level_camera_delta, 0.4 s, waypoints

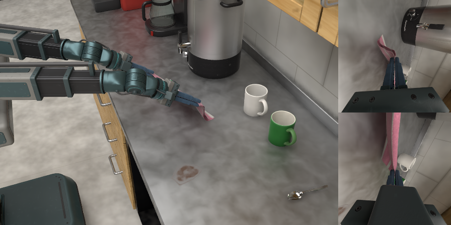R 62 783 1031, 80 55 24, 44 -81 39, 2. L -105 782 1222, 80 54 25, 43 -81 38, 2. Camera 890, -2 62 78, 100 4 0

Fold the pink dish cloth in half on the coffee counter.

R463547466479500525498 L463546467478500524498
